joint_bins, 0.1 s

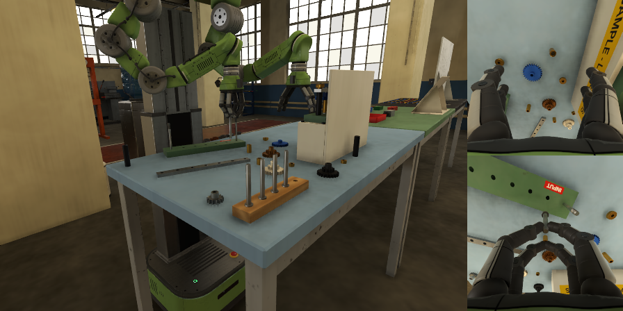R joints -55 -41 70 89 106 164 71, 252 40 1000, 1 0 -100, 0 100 0, 2, tips 18 -8 145, 18 10 145, -18 5 145, -18 -5 145. L joints 11 -35 77 75 110 159 -81, 406 261 1009, 0 0 -100, 100 0 0, 126, tips 18 74 147, 18 -74 147, -18 -74 147, -18 74 147. Torso joints 808. Base. Camera 965 -683 1118, -68 68 -27, 72 70 -3

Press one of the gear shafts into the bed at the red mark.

122 127 125 132 127 129 133 0 128 128 128 128 128 128 128 128 128 128 128 128 128 128 128 128 128 128 128 255 128 128 128 128 128 128 128 128 128 128 128 128 128 128 128 128
